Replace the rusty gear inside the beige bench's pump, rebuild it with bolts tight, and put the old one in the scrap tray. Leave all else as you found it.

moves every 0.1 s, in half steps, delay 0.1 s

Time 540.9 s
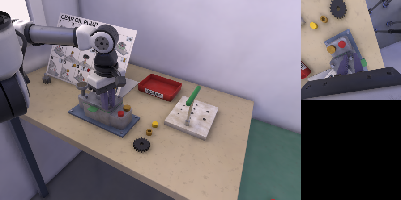C535 R473607389500600500428500430017e383550386

R498500501500612500500
R499502503500612500500
R499500503500612500500
R500500500500612500500e497498499
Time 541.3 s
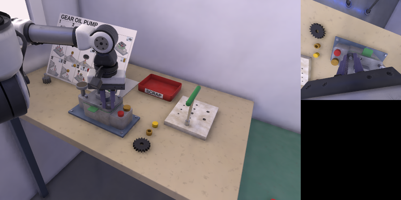C535 R473607389500600500400500502017e382549386

R500498500500614500500
R500500500500606500500
R500498500500590500500
R500500500500566500500
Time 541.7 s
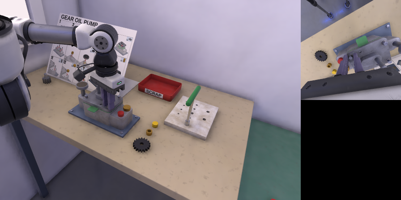C535 R473607389500600500429500570017e382548385

R500500500500534500500
hold
hold
R500500500500500500491
hold
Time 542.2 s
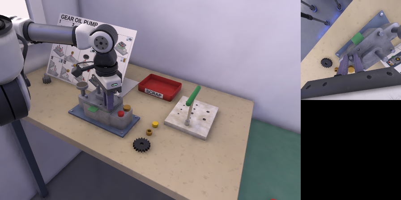C535 R473607389500600500446500584017e382547385

hold
hold
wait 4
R498500501500498500500
R498500501500478500500
